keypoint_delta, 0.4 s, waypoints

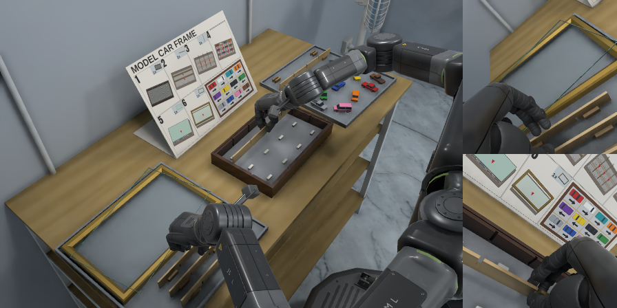R 92 802 912, -1 100 5, -73 -4 68, 1, tips 15 37 124, 24 53 126, 6 54 125, -10 41 62, -21 40 56. L -91 776 485, 0 100 1, 80 0 -61, 16, tips 15 -31 124, 23 -62 126, 6 -62 125, -10 -40 66, -22 -39 59. Base. Camera 868, -1 71 71, 100 1 0

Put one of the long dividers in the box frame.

R497505500498500503504500497t500503499i500498500m500498500r500500500l501500499 L500500501504500496497499501t500500500i501500500m500500500r500500499l500500500 B500500500
